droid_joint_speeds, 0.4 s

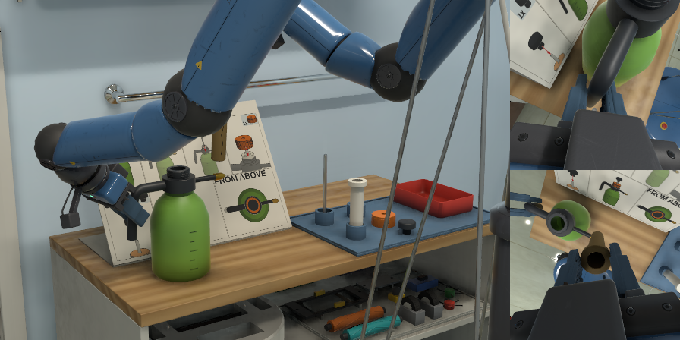R joints -24 29 97 1 -110 -3, 580 13 338, 24 13 -96, 46 -89 0, 37. L joints 15 28 49 45 -83 -104, 602 193 129, 15 -69 -71, -98 -18 -3, 22. Torso joints 830. Base. Camera -645 895 594, 76 -60 -26, -62 -78 -1

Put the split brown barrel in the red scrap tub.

[0.53, -0.50, 0.50, 0.11, 0.18, -0.22, 1.00, 0.00, 0.00, 0.00, 0.00, 0.00, 0.00, 1.00, 0.000, 0.000, 0.000, 0.000]
